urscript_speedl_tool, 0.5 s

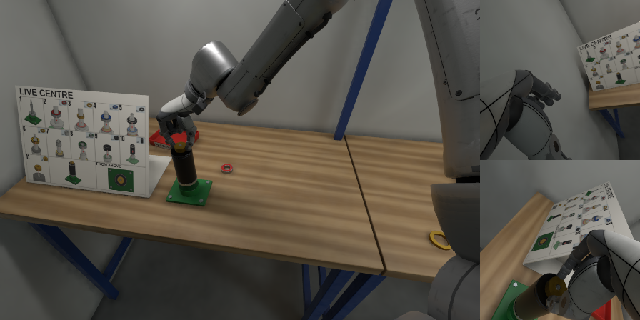R -154 371 476, 0 100 0, -96 0 27, 14, tips 15 30 134, 16 72 135, 7 48 68, -11 47 60. L -629 58 117, 0 100 0, 34 0 -94, 104, tips 9 10 133, 25 -112 135, 7 -113 135, -11 -113 131. Base. Head -20 41. Camera 558, 0 66 75, 100 0 0

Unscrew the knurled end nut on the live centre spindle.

speedl(in_tool([0.002, 0.004, -0.001, -0.02, 0.00, -1.15]), a=5) # right
rq_move(255) # right
set_thumb([-0.001, 0.003, -0.001]) # right
set_index([0.000, 0.002, 0.000]) # right
set_middle([0.000, 0.000, 0.000]) # right
set_ring([0.000, 0.000, 0.000]) # right
speedl(in_tool([0.000, 0.000, 0.000, 0.00, 0.00, 0.00]), a=5) # left
rq_move(0) # left
set_thumb([0.000, 0.000, 0.000]) # left
set_index([0.000, 0.000, 0.000]) # left
set_middle([0.000, 0.000, 0.000]) # left
set_ring([0.000, 0.000, 0.000]) # left
set_base([0.000, 0.000, 0.000])
set_head([0.00, 0.00])
